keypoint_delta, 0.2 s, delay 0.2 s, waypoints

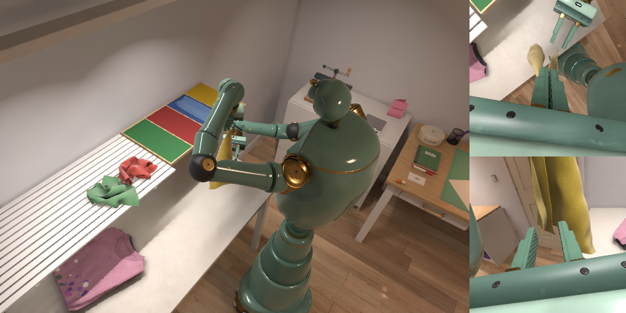R 67 1069 1067, -13 10 -99, -99 0 13, 31. L 34 841 1008, -2 97 24, 100 0 8, 2. Base. Camera 2302, 5 70 71, 100 -8 0

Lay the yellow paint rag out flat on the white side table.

R507500495505501500496501501 L500500500496500500505500500 B500500500
